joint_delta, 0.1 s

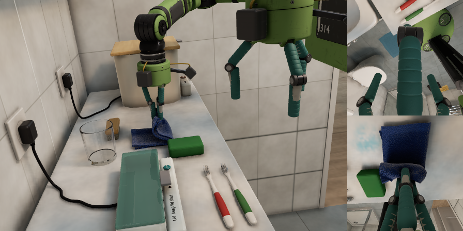R joints 96 37 -107 95 92 -75 27, 507 -162 912, 3 0 -100, 49 -87 2, 8. L joints 96 60 -73 132 -72 104 -105, 340 211 1063, 0 0 -100, 0 -100 0, 102. Torso joints 730. Camera 515 627 1233, -6 -92 -38, -99 10 -9

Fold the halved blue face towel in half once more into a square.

R475458489398523513438496 L500500500500501500500500
